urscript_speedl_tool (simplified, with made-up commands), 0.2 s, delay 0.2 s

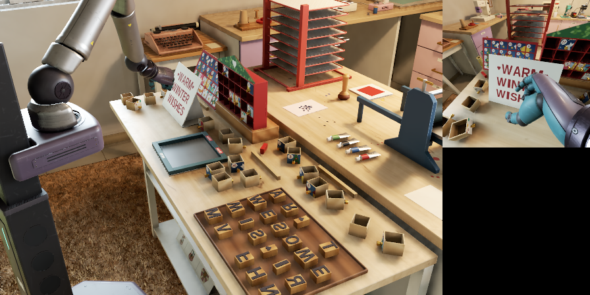R -255 645 1675, -23 81 55, 92 -1 39, 35, tips 15 12 124, 15 81 126, 6 43 74, -10 40 66, -21 39 60. Base. Camera 788, -1 49 87, 100 3 0

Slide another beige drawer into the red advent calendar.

speedl(in_tool([0.097, -0.051, 0.120, 0.36, -0.04, -0.52]), a=5)
rq_move(160)
set_thumb([0.000, 0.000, 0.000])
set_index([0.000, 0.000, 0.000])
set_middle([0.000, 0.000, 0.000])
set_ring([0.000, 0.000, 0.000])
set_little([0.000, 0.000, 0.000])
set_base([0.000, 0.000, 0.00])
